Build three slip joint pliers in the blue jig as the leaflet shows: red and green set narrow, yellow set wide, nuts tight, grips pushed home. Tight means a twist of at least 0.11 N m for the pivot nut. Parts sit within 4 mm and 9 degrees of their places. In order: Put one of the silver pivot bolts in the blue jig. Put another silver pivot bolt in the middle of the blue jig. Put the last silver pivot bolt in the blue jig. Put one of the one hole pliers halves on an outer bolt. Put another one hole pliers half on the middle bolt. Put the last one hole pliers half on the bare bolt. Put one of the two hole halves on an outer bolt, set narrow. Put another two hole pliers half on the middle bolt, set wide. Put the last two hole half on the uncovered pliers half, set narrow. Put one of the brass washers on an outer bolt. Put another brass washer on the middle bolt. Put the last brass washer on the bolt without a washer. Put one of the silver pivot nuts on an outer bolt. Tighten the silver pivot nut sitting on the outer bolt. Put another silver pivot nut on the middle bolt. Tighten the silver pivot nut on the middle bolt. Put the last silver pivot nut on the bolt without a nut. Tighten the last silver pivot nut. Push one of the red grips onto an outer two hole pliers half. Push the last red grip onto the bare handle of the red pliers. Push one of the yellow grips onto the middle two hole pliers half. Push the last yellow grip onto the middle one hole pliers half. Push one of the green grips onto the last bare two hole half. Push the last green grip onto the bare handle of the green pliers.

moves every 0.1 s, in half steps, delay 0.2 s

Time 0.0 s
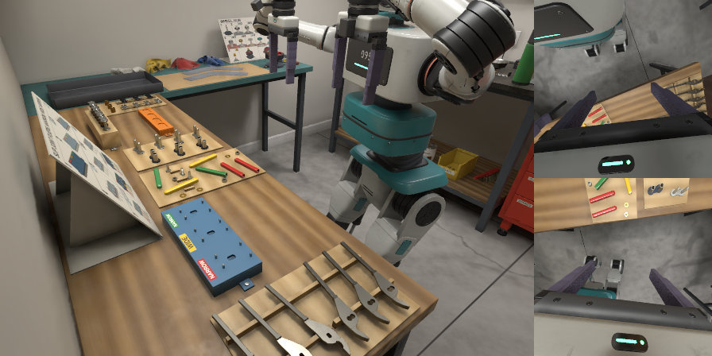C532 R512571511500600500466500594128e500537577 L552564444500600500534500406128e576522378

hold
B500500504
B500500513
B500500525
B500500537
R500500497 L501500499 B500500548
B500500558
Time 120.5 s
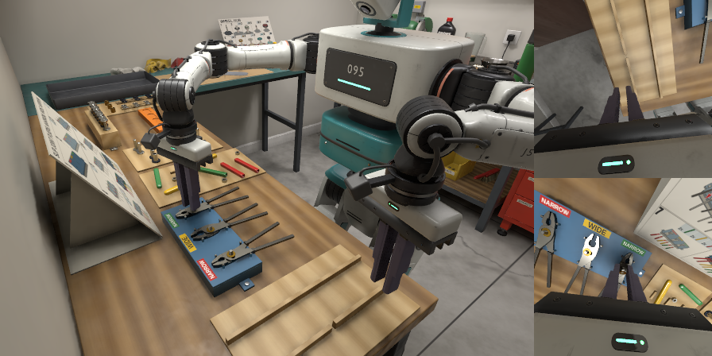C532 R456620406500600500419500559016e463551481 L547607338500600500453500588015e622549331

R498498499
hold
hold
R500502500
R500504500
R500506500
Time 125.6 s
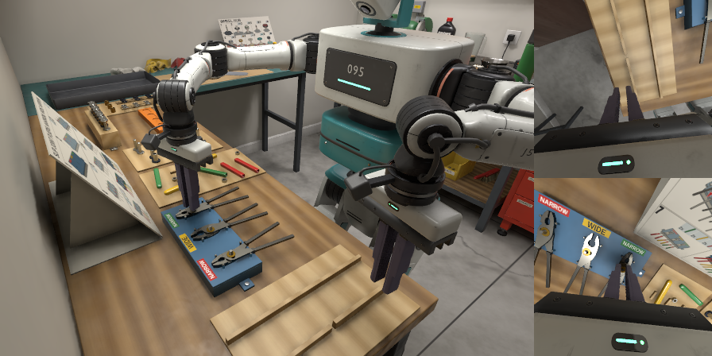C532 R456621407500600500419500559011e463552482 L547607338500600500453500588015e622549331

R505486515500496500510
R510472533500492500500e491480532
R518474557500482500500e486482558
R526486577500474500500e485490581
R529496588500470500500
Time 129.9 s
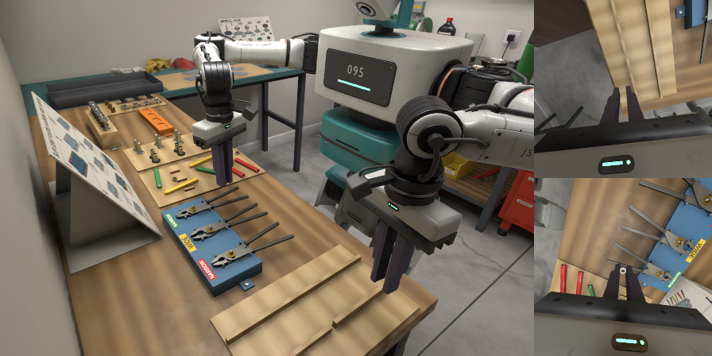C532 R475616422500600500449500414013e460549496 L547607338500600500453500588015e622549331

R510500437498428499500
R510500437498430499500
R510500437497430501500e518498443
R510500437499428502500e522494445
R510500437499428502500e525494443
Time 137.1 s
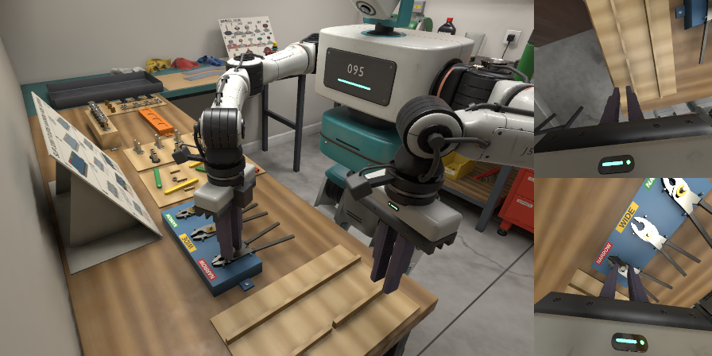C532 R483621370500600500527500596021e487554445 L547607338500600500453500588015e622548331

R500500500500396500500
R500500500500396500500
R500500500500396500500e501498498
R500500500500396500500
R500498500500396500500
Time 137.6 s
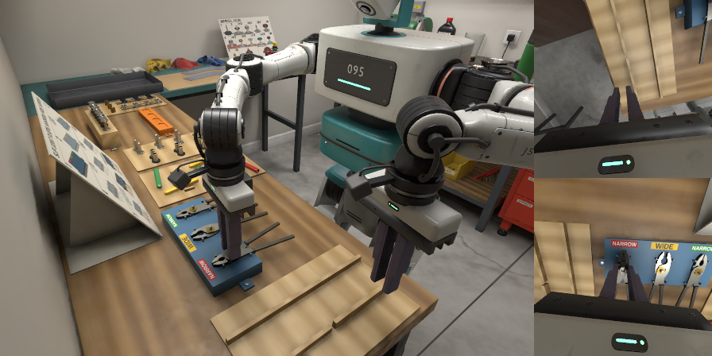C532 R483622370500600500434500575021e488553445 L547607338500600500453500588015e622548331

R500500500500396500500
R500500500500394500500e500494500
R500500500500394500500
R498498499499396502500
R500500500500396500500
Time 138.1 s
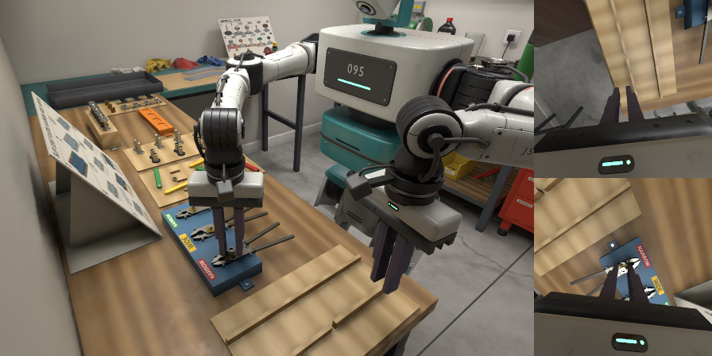C532 R483621370500600500401500483021e488553445 L547607338500600500453500588015e622548331

R500500500500396500500
R500500500500396500500e499494502
R500500500500396500500
R500498500500396500500
R500500500500396500500
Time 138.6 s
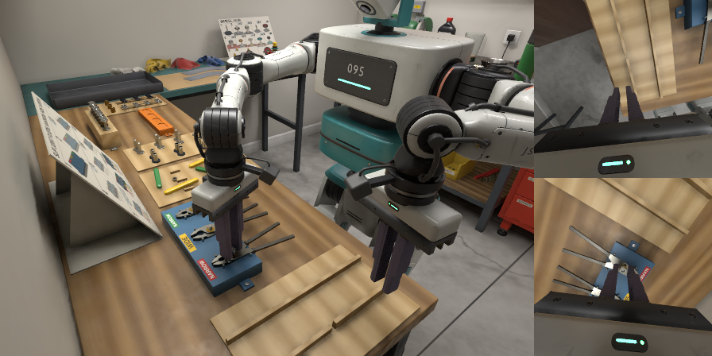C532 R483621370500600500461500408021e488553445 L547607338500600500453500588015e622548331

R498500499499396502500
R500500500500396500500e498494503
R500500500500396500500
R500498500500396500500
R500500500500396500500
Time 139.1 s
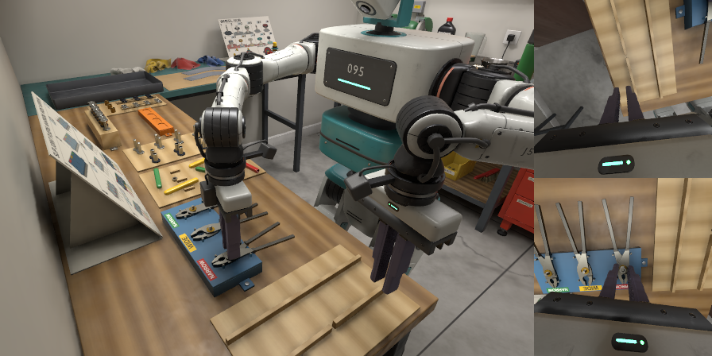C532 R483621370499600500557500418021e488553445 L547607338500600500453500588015e622548331

R500500500500412500500
R500500500500454500500
hold
R500500500498498499500
hold
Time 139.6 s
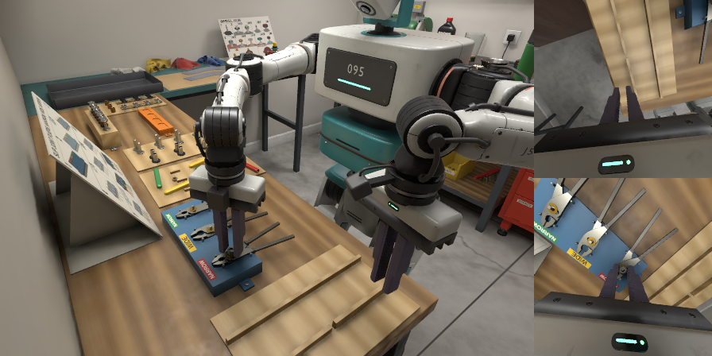C532 R483621370500600500594500465021e487553445 L547607338500600500453500588015e622548331

hold
R501500498500502500479
hold
R500500500
hold
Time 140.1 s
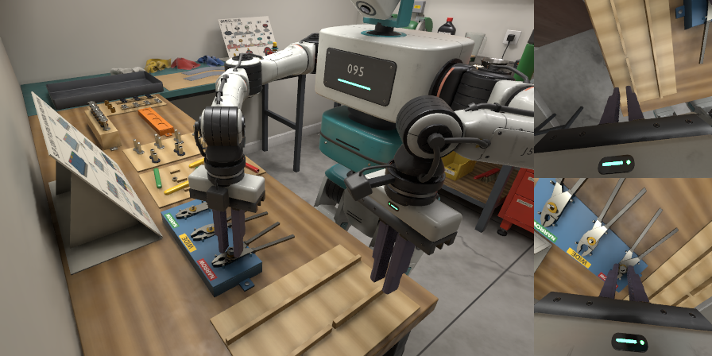C532 R483621370500600499594500465018e487553445 L547607338500600500453500588015e622548331

hold
hold
R500500500503516499500
R500500500503556499500e505492496
R500500500500590500500
R500500500500602500500
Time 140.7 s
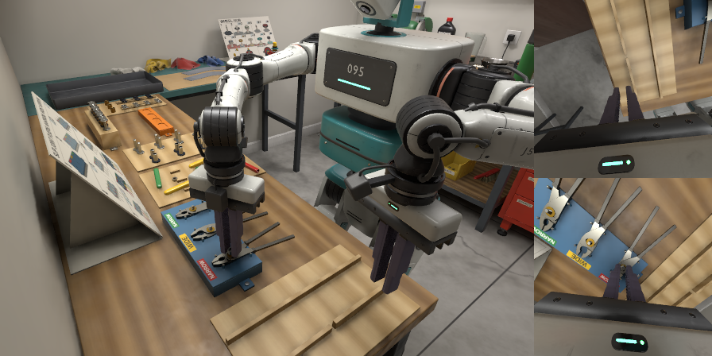C532 R483621370500600500585500447013e488553445 L547607338500600500453500588015e622548331

R500500500500604500500
R502500501500606500500
R502500501500606500500e498494499
R502500501500604500500
R502500501500604500500
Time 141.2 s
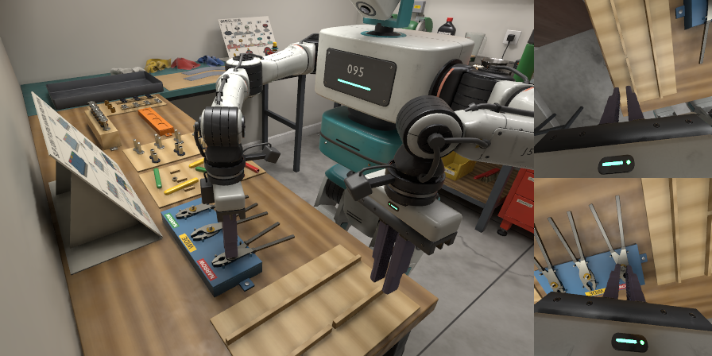C532 R483621370500600500501500400013e487553445 L547607338500600500453500588015e622548331

R503500499501604498500
R503500499501604498500
R503500499500604500500e501496498
R501500498498604499500
R501500498498604499500
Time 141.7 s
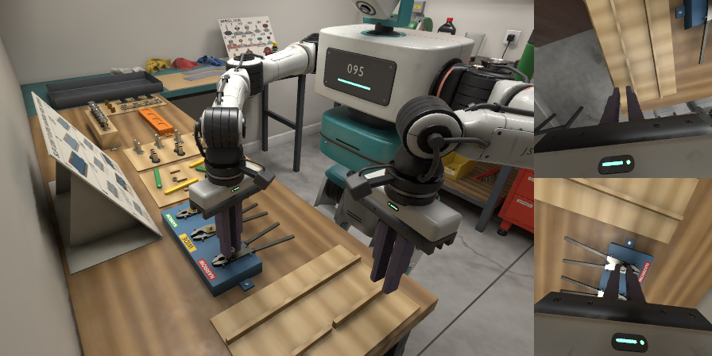C532 R483621370499600501416499445013e488553445 L547607338500600500453500588015e622548331

R501500498498604499500
R501500498498604499500e500498500 Le500502500
R501500498498604499500
R501500498500604500500
R501500498500606500500
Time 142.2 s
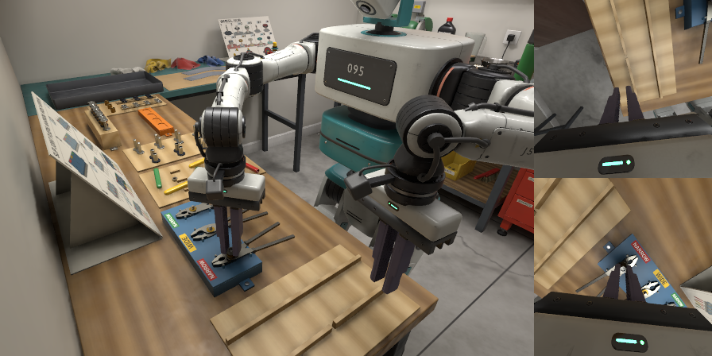C532 R483621370499600500409499541013e488553445 L547607338500600500453500588015e622548331

R501500498498606499500e497498501
R501500498498604499500
R499500497498604499500
R499500497500604500500e499496502
R501500498500604500500
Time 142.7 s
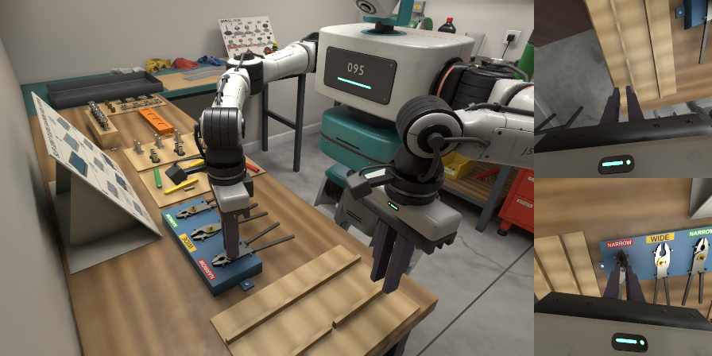C532 R483621370500600501486499599013e488553445 L547607338500600500453500588015e622548331

R500500500499604502500
R500500500499604502500
R500500500498588499500
R500500500498548499500
hold
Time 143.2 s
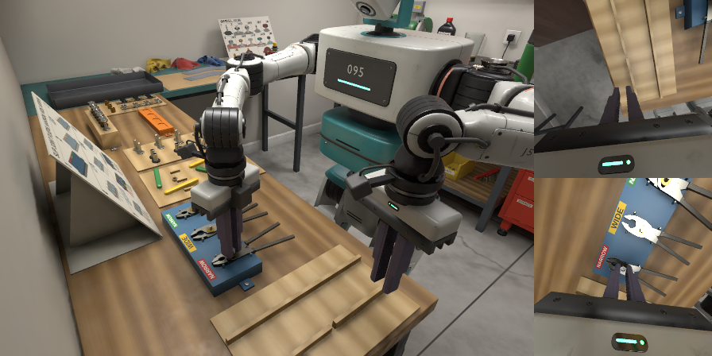C532 R483621370500600500573500568013e488553445 L547607338500600500453500588015e622549331

hold
R500500500500500500514
R500500500500500500508
hold
hold
R500500500500496500500
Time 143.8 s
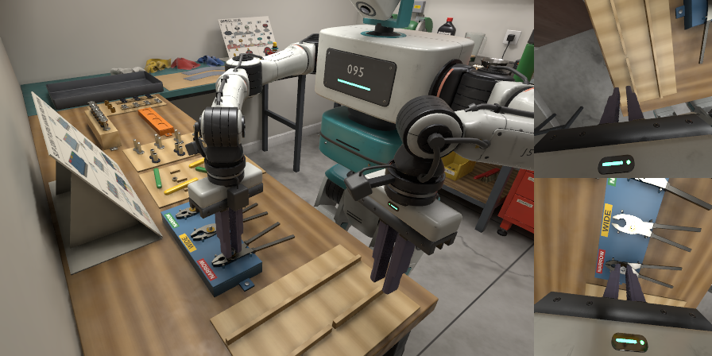C532 R483621370500600500577500564027e487554445 L547607338500600500453500588015e622549331

R500500500500464500500e501492498
R500500500500422500500
R500502500500400500500
R500504500502396501500
R500500500502396501500
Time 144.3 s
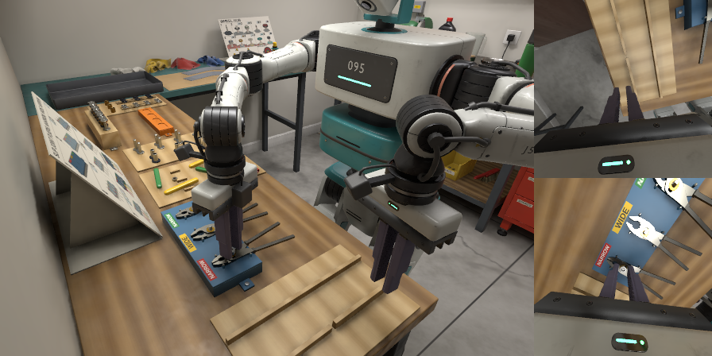C532 R483621370500600500537500593021e487553445 L548607338500600500453500588015e622547331

R500498500500396500500
R500500500500396500500e499494497
R500500500500396500500
R500498500500396500500
R499498502500396500500
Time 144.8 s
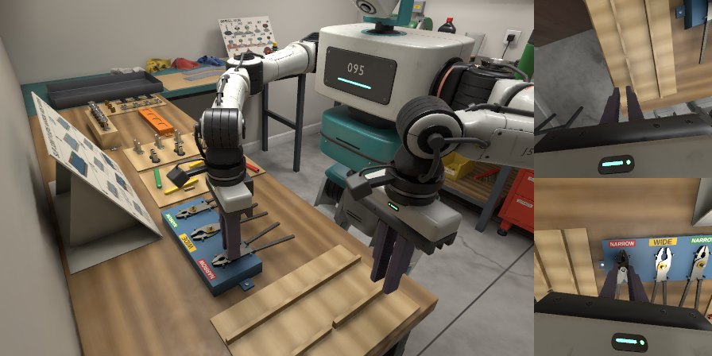C532 R483622370500600500441500581021e488553445 L547607338500600500453500588015e622548331

R499502502500394500500
R500500500500394500500e502496497 Le500502500
R500500500500396500500
R500500500500396500500
R500500500500396500500
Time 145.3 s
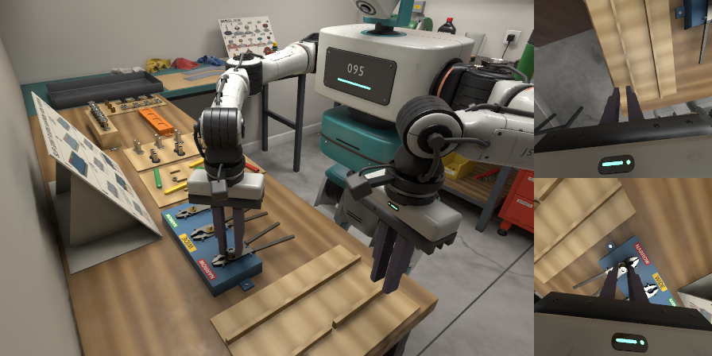C532 R483621370500600500400500493021e487553445 L547607338500600500453500588015e622548331

R501500498500396500500e501494498
R500500500500396500500 Le502492501
R498500499499396502500
R500500500499396502500
R500500500500396500500
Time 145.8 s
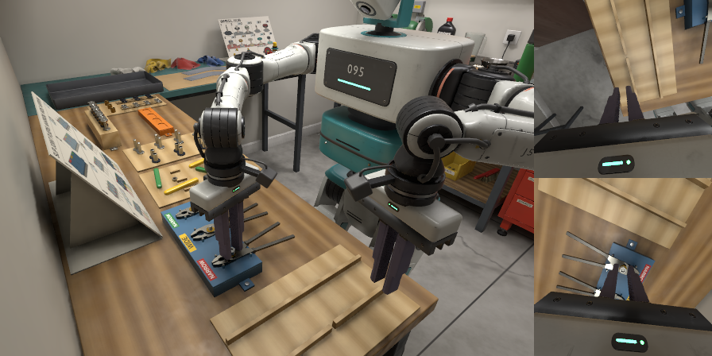C532 R483621370500600500452500412021e488553445 L547607338500600500453500588015e622547331

R500500500500396500500
R500500500500396500500
R500500500500396500500e499494497
R500500500500396500500
R500500500500396500500
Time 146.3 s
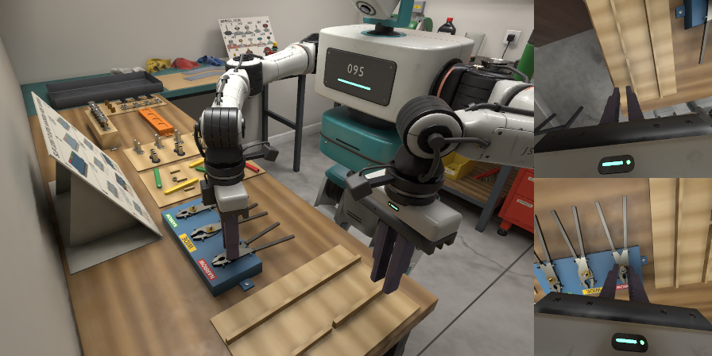C532 R483621370500600500557500418021e488553445 L547607338500600500453500588015e622548331

R500500500500398500500
R500500500500432500500
R500500500500474500500
hold
hold
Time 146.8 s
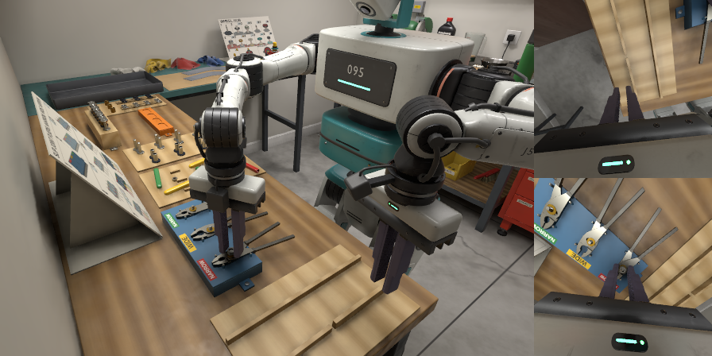C532 R483621370500600500594500466021e488554445 L547607338500600500453500588015e622548331

R500500500500500500479
hold
hold
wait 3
R500500500500518500500
R500500500500558500500e499494502
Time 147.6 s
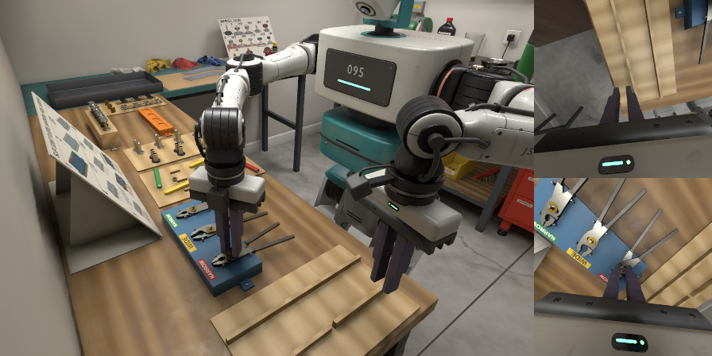C532 R483621370500600500594500466013e488554445 L547607338500600500453500588015e622548331

R500500500500592500500
R500500500500602500500
R500500500500604500500
R500500500500604500500e500496500 Le500502500
R500500500500604500500
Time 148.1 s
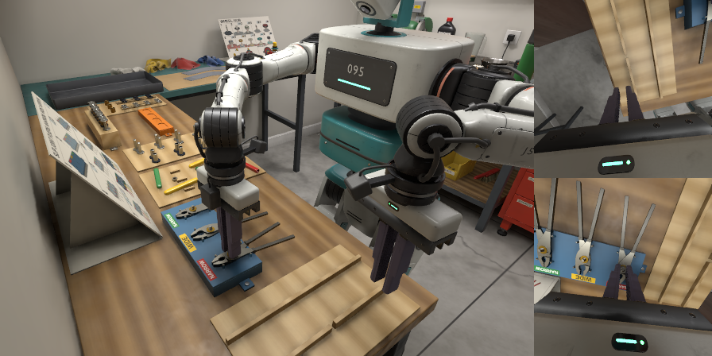C532 R483621370500600500550500413013e487554445 L547607338500600500453500588015e622548331

R500500500500604500500
R500500500500604500500
R500500500500604500500e502496497 Le500502500
R500500500500606500500
R500500500500606500500
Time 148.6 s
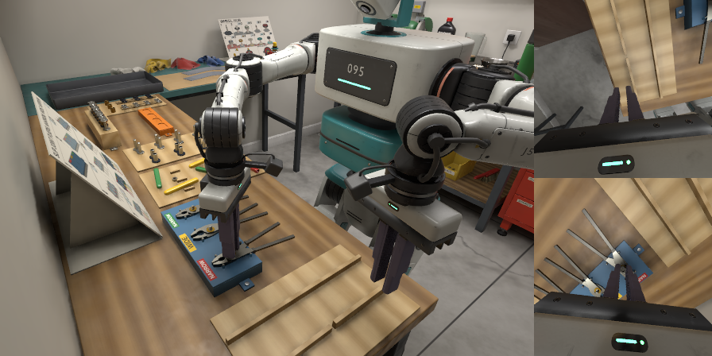C532 R483621370500600500454500411013e487553445 L547607338500600500453500588015e622548331

R500500500500604500500
R500500500501604498500e503498499
R501500498500604500500
R501500498500604500500
R501500498498604499500
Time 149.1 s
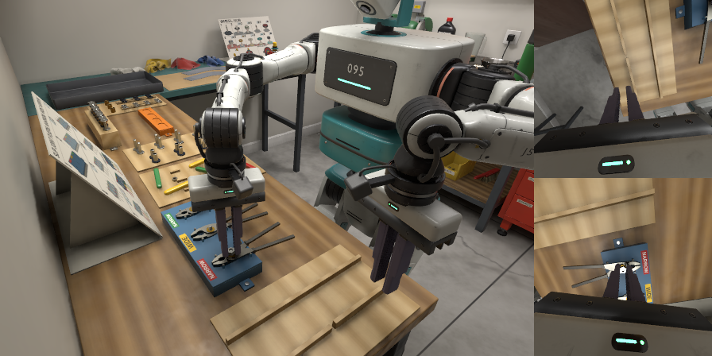C532 R483621370500600500400500493013e488553445 L547607338500600500453500588015e622548331

R501500498498604499500e497496501
R501500498500604500500
R501500498500604500500
R501500498498604499500
R501500498498604499500e495496504
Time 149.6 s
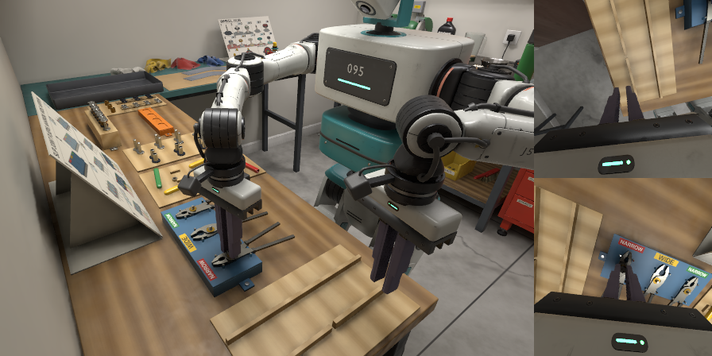C532 R483621370500600501440499580013e488553444 L547607338500600500453500588015e622548331

R501500498498606499500
R501500498500606500500
R501500498500604500500
R501500498499604502500
R501500498497588501500e492496505
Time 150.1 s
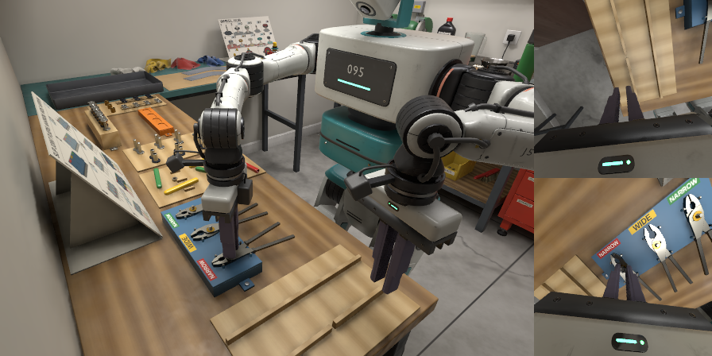C532 R483622370500600501536499593013e488553445 L547607338500600500453500588015e622548331

R500500500498546499500
hold
hold
R500500500500500500514
R500500500500500500508
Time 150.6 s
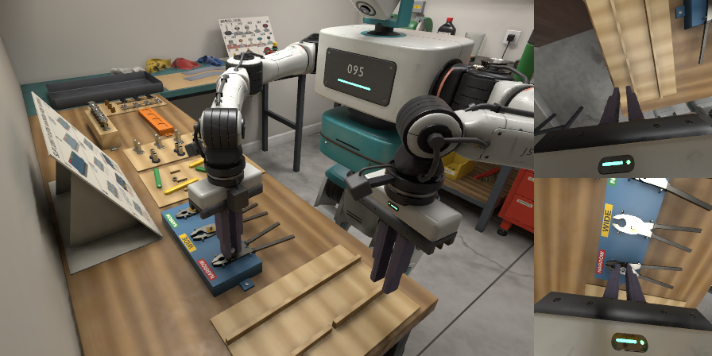C532 R483622370500600500577500564013e487553445 L547607338500600500453500588015e622548331

hold
hold
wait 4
R500500500500498500500
R500500500500464500500
R500500500500422500500
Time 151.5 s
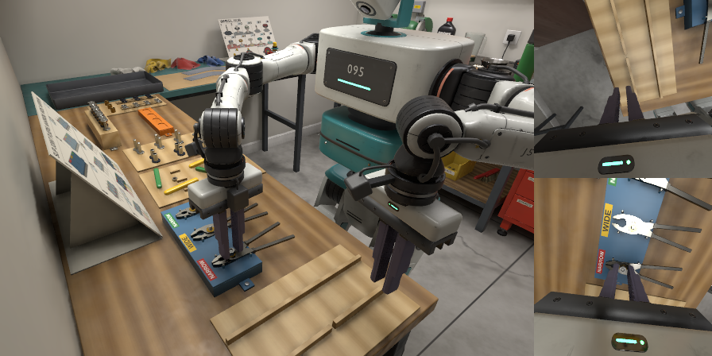C532 R483622370500600500577500564021e487553445 L547607338500600500453500588015e622548331

R500500500500400500500
R500500500500396500500
R500500500500396500500e501496498
R500502500500396500500
R500500500500396500500
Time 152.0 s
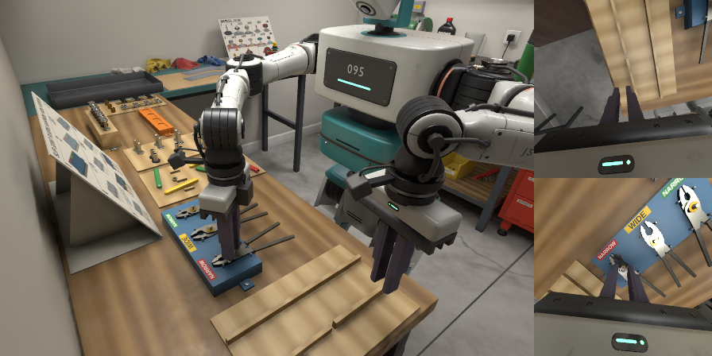C532 R483622370500600500508500600021e488553445 L547607338500600500453500588015e622548331

R500500500500396500500
R500500500500396500500e501496498
R500500500500396500500
R501500498500396500500
R500502500500396500500
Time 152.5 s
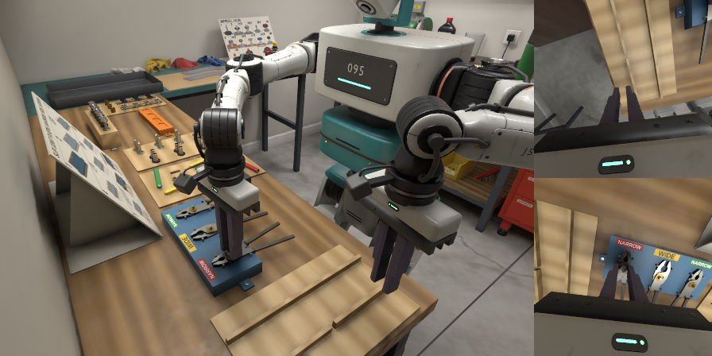C532 R483622370500600500420500560021e488553445 L547607338500600500453500588015e622547331

R500500500500396500500
R500500500499396502500
R500500500499394502500
R498500499500394500500e500492500
R498500499500396500500
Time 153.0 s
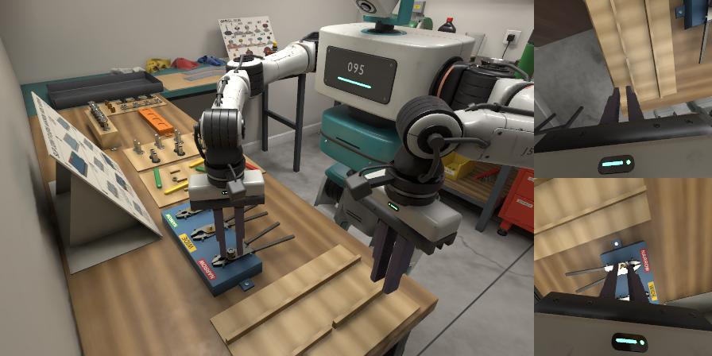C532 R483622370500600500407500464021e488554445 L547607338500600500453500588015e622548331

R500498500500396500500
R500498500500396500500
R500500500500396500500e500496500
R501502498500396500500
R500500500500396500500
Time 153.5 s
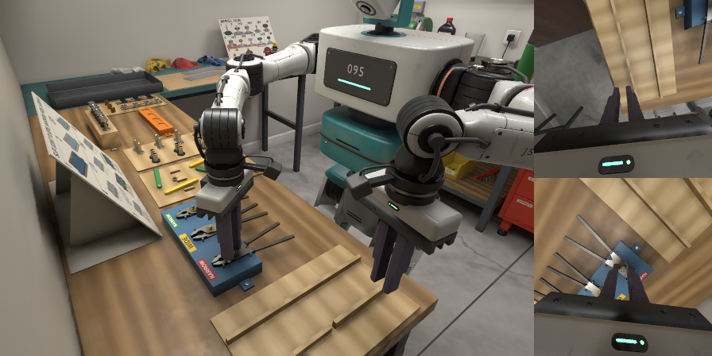C532 R483622370500600500481500402021e488553445 L547607338500600500453500588015e622548331

R500500500500396500500
R500500500500396500500e500494500
R500500500500396500500
R500500500498398499500
R500500500498432499500
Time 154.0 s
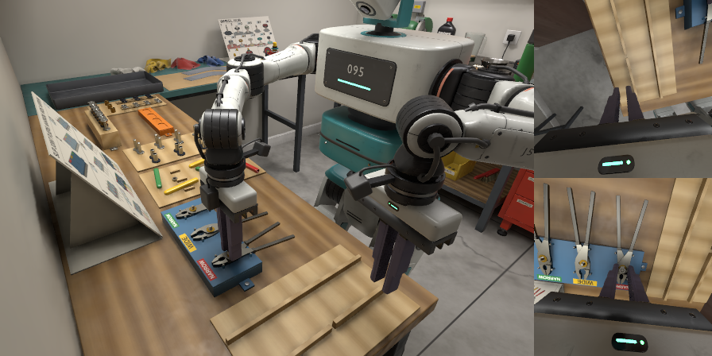C532 R483622370500600500572500431021e488553445 L547607338500600500453500588015e622548331

R498500499500474500500
hold
hold
R500500500500502500479
hold
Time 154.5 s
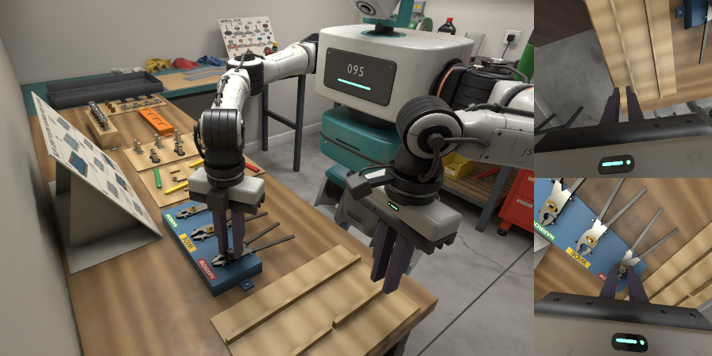C532 R483622370500600500594500466021e488553445 L547607338500600500453500588015e622548331

hold
hold
R502500501500502500500
R502500501500536500500
R502500501500578500500
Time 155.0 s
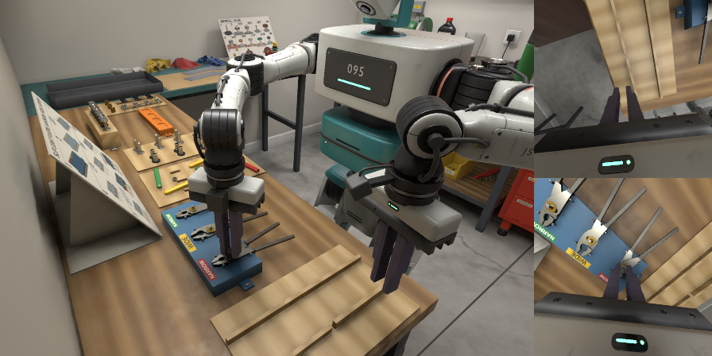C532 R483622370500600500594500465013e488553445 L547607338500600500453500588015e622548331

R503500499500598500500e500494500
R503500499500604500500
R503500499500604500500
R503500499499604497500
R504500498499604497500
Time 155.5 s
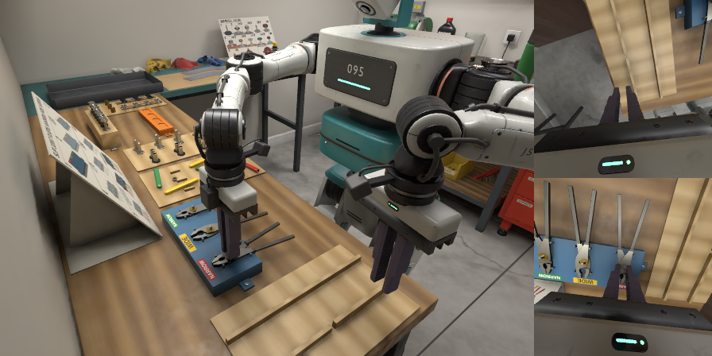C532 R483622370499600500541500409013e488553445 L547607338500600500453500588015e622548331

R504500498500604500500e503496499
R504500498500604500500
R504500498498604499500
R504500498498604499500
R503500495498604499500e501496498
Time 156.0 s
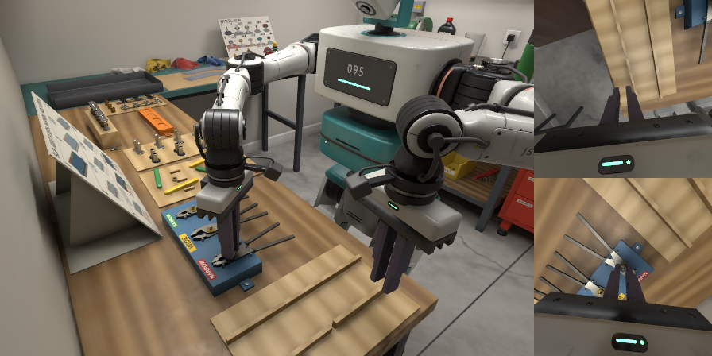C532 R483622370499600501445500417013e488553445 L547607338500600500453500588015e622548331

R503500495498604499500
R502500497498604499500
R502500497498606499500
R502500497498606499500
R502500497498604499500e498494499
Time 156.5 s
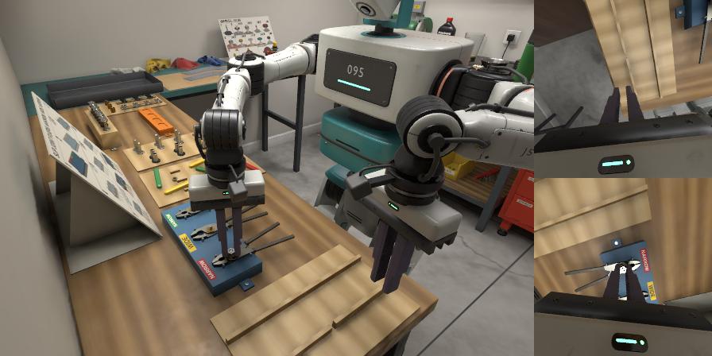C532 R483622370500600501400500502013e488553445 L547607338500600500453500588015e622549331

R501500496498604499500
R501500496499604502500
R502500497499604502500
R502500497498604499500
R499500497498604499500e498498503
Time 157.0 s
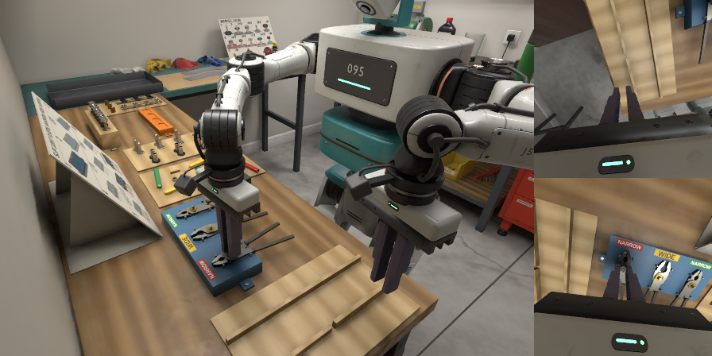C532 R483622370499600501449499586013e489553444 L547607338500600500453500588015e622548331

R499500497498604499500
R501500498499604502500
R501500498499604502500
R501500498498602499500e496498502
R501500498498570499500
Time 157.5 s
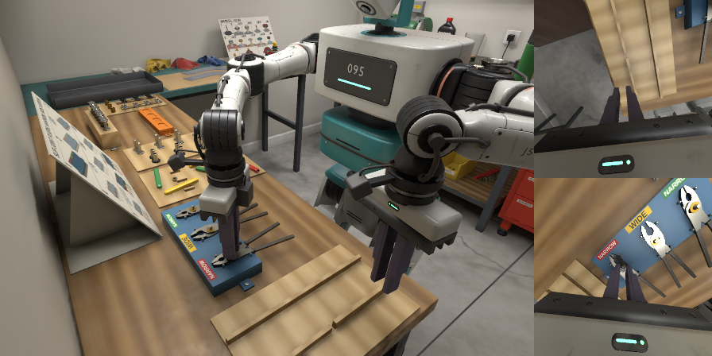C532 R483622370500600501545500589013e488554445 L547607338500600500453500588015e622548331

hold
R501500498500504500500
hold
hold
R501500498498498499514
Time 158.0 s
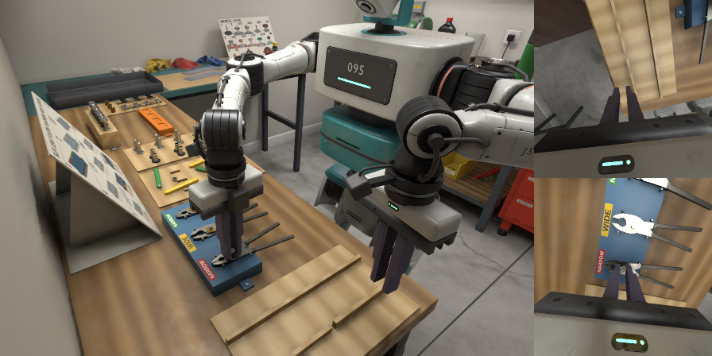C532 R483622370500600501577500564013e488553444 L547607338500600500453500588015e622548331

R501500498498500499508
hold
hold
R501500498500498500500
hold
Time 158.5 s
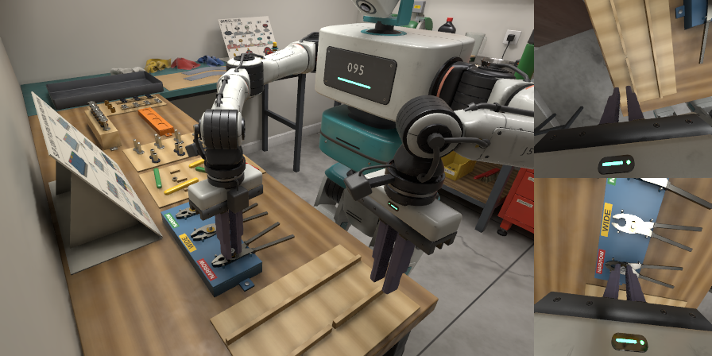C532 R483622370500600500577500563021e488553445 L547607338500600500453500588015e622548331

R497500501500496500500
R499500502500464500500
R499500502500422500500
R500500500500402500500
R500500500500396500500e500496500
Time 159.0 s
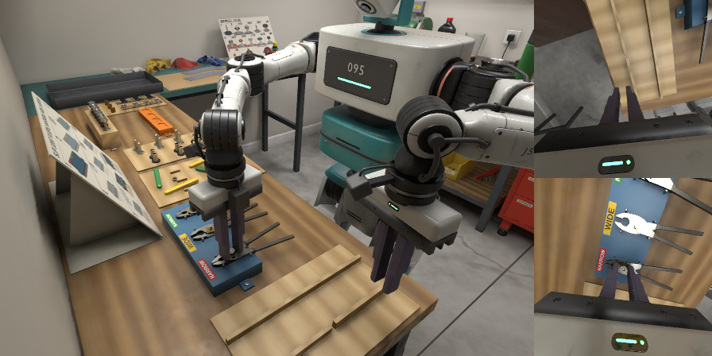C532 R483622370500600500562500578021e488554445 L547607338500600500453500588015e622548331

R500500500500396500500
R500500500500396500500
R500502500500396500500
R500500500500396500500
R499500502500396500500e501494498 Le499500502
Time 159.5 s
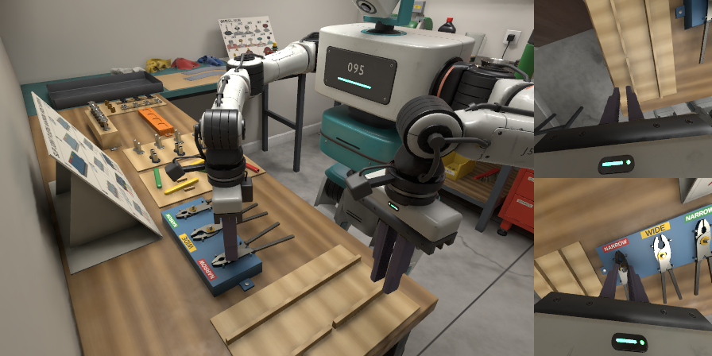C532 R483622370500600500468500595021e488554445 L547607338500600500453500588015e622548331

R500500500500396500500
R500498500500396500500
R500498500500394500500
R500500500500394500500
R500502500500396500500e501496498
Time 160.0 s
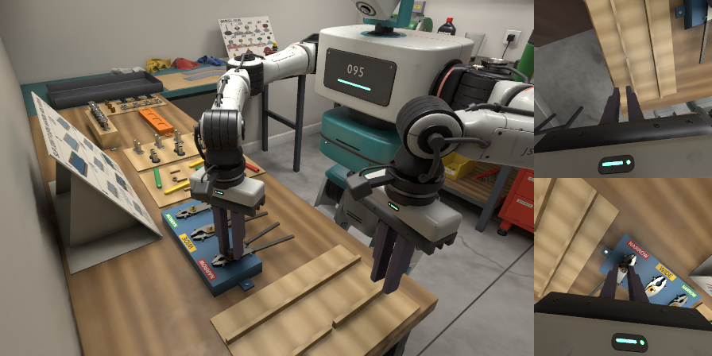C532 R483622370500600500403500524021e488554445 L547607338500600500453500588015e622548331

R500502500499396502500
R500500500499396502500
R500500500500396500500
R500500500500396500500
R500500500500396500500e500494500 Le500502500
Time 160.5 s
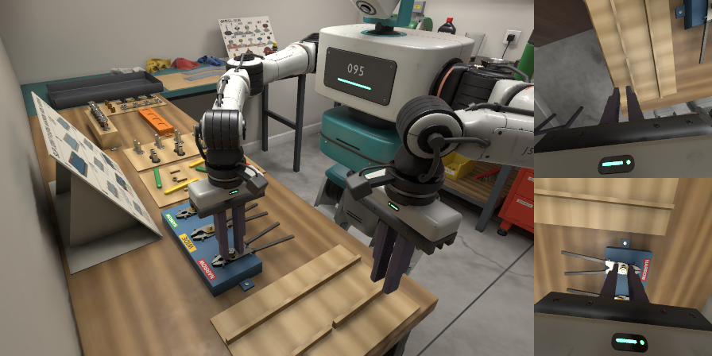C532 R483622370500600500428500430021e488554445 L547607338500600500453500588015e622547331

R500500500500396500500
R500498500500396500500
R500500500500396500500
R498500499500396500500
R500500500500396500500e499496502
